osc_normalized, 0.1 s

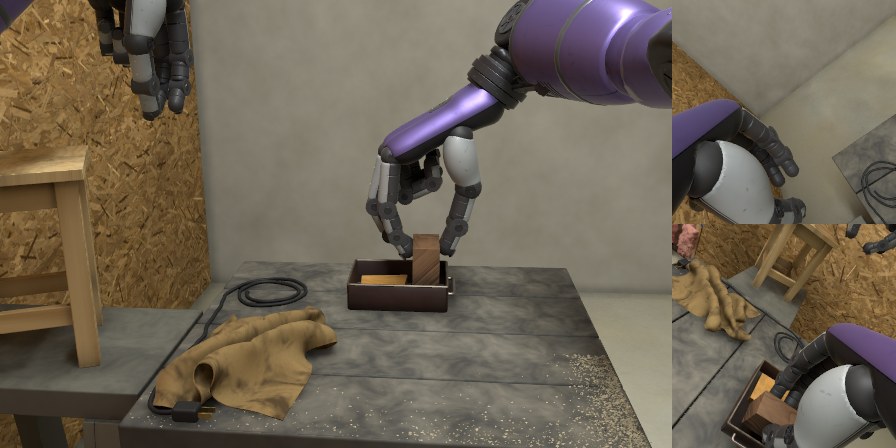R 880 -220 95, 0 0 -100, 0 100 0, 34, tips 25 50 218, 41 110 220, 11 111 219, -18 75 98, -39 73 89. L 846 170 316, 0 0 -100, -100 0 0, 32, tips 26 -52 218, 42 -111 219, 11 -111 219, -17 -70 115, -37 -69 104. Camera -192 -238 438, 95 14 -28, 14 -99 -3

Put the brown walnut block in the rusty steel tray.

[-0.002, -0.006, -0.053, 0.000, 0.000, 0.000, 0.77, -0.002, -0.043, 0.012, 0.003, 0.019, 0.010, 0.003, 0.017, 0.006, 0.000, 0.000, 0.000, 0.000, 0.000, 0.000, 0.000, 0.000, 0.000, 0.000, 0.000, 0.000, 0.62, 0.000, 0.000, 0.000, 0.000, 0.000, 0.000, 0.000, 0.000, 0.000, 0.000, 0.000, 0.000, 0.000, 0.000, 0.000]
